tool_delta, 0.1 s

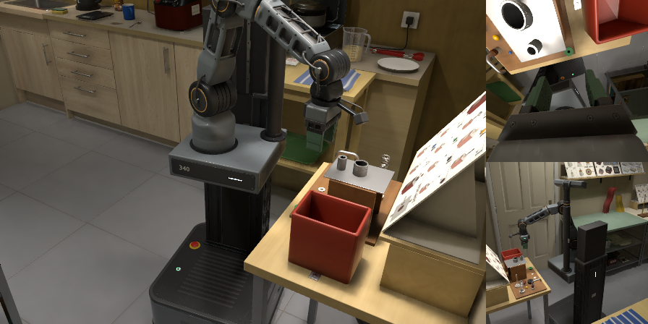R 200 496 945, 0 100 0, -57 0 -82, 58. Base. Camera 748, 1 51 86, 100 -1 0

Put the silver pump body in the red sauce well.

R547470514500500495500
